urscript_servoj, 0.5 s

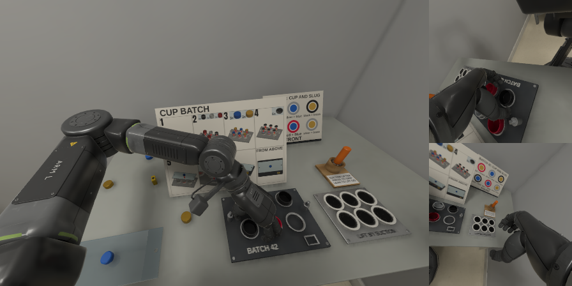R joints 144 78 -73 129 -72 108 -125, 300 -303 303, 0 0 -100, 100 0 0, 60, tips 15 10 124, 21 85 126, 4 85 125, -12 85 122, -27 83 111. L joints 104 34 -95 124 105 -51 -22, 317 -7 49, 0 0 -100, 28 96 0, 61, tips 15 -9 124, 24 -84 125, 7 -85 125, -10 -41 64, -22 -39 58. Torso joints 190. Base. Camera 155 25 462, 72 25 -65, 29 -96 -5
servoj([2.5178, 1.3545, -1.2680, 2.2527, -1.2507, 1.8919, -2.1858]) # right
rq_move(95) # right
set_thumb([0.015, 0.010, 0.124]) # right
set_index([0.021, 0.085, 0.126]) # right
set_middle([0.004, 0.085, 0.125]) # right
set_ring([-0.012, 0.085, 0.122]) # right
set_little([-0.027, 0.083, 0.111]) # right
servoj([1.8121, 0.5989, -1.6569, 2.1600, 1.8360, -0.8894, -0.3835]) # left
rq_move(93) # left
set_thumb([0.015, -0.009, 0.124]) # left
set_index([0.024, -0.084, 0.125]) # left
set_middle([0.007, -0.085, 0.125]) # left
set_ring([-0.010, -0.041, 0.064]) # left
set_little([-0.022, -0.039, 0.058]) # left
set_torso([0.190])
set_base([0.000, 0.000, 0.0000])

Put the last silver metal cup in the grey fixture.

set_thumb([0.015, 0.009, 0.124]) # right
set_index([0.021, 0.084, 0.126]) # right
set_little([-0.028, 0.087, 0.109]) # right
servoj([2.0312, 0.6075, -1.5071, 2.1282, 2.0568, -1.0097, -0.2466]) # left
set_thumb([0.014, -0.009, 0.124]) # left
set_ring([-0.010, -0.041, 0.065]) # left
set_little([-0.021, -0.039, 0.059]) # left
set_base([0.000, 0.000, -0.0001])
